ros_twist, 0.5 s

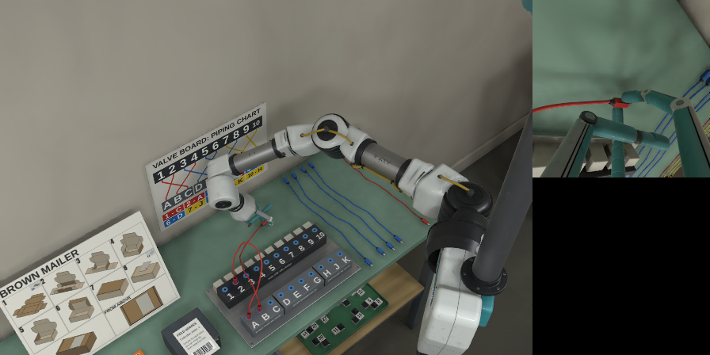R 574 -374 28, -27 -43 -86, -46 -73 50, 37, tips 0 53 154, 11 1 199, -11 0 200. Base. Camera 153 752 1565, 23 -63 -74, -95 -32 -2

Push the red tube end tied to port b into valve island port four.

twist: {linear: {x: 0.005, y: -0.004, z: -0.019}, angular: {x: 0.00, y: -0.01, z: 0.06}}
gripper: {position: 0.023}
thumb: {thumb_x: 0.000, thumb_y: 0.000, thumb_z: 0.000}
index: {index_x: 0.000, index_y: 0.000, index_z: 0.000}
middle: {middle_x: 0.000, middle_y: 0.000, middle_z: 0.000}
cmd_vel: {linear: {x: 0.000, y: 0.000}, angular: {z: 0.000}}
